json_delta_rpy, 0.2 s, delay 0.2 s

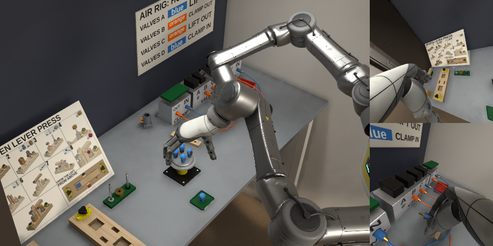R 519 -629 84, 26 -13 -96, -58 -81 -5, 0, tips 18 39 122, 20 61 123, 7 49 68, -11 46 60. L 674 -31 355, 0 0 -100, -100 0 0, 104, tips 9 10 133, 25 -112 135, 6 -113 135, -11 -113 131. Base. Camera 775 931 1276, -6 -76 -64, -100 6 3

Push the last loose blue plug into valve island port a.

{"right": {"position": {"x": 5.8, "y": -6.0, "z": -11.4}, "rotation": {"roll": 0.0, "pitch": -0.1, "yaw": -1.4}}}
